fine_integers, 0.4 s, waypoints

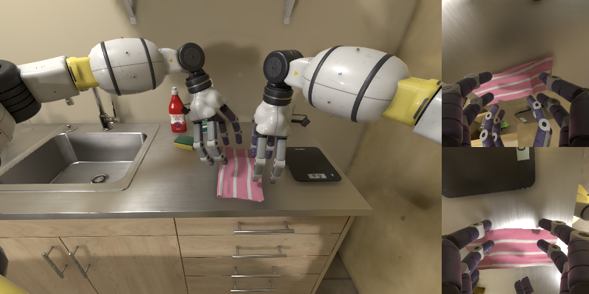R 765 112 956, -3 6 -100, -96 -29 1, 114, tips 29 -70 234, 29 70 235, -29 70 234, -29 -69 235. L 773 263 981, 2 -36 -93, 100 -6 4, 114, tips 29 70 235, 29 -70 234, -29 -70 234, -29 70 234. Camera 154 33 1408, 78 31 -54, 37 -93 0
76535,11198,95598,-24970,18598,893,11423,2898,-7005,23433,2948,6977,23472,-2948,6978,23428,-2948,-6934,23463,77254,26270,98140,20727,19356,-3431,11373,2946,6953,23454,2948,-6980,23439,-2948,-6959,23429,-2948,6964,23443

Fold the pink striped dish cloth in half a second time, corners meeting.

79909,10738,95578,-25715,18499,-582,11474,2900,-7035,23435,2948,7029,23459,-2948,7017,23430,-2948,-7023,23450,76434,23985,97337,17376,21709,-3597,11395,2946,6974,23455,2948,-6952,23443,-2948,-6995,23430,-2948,6999,23444
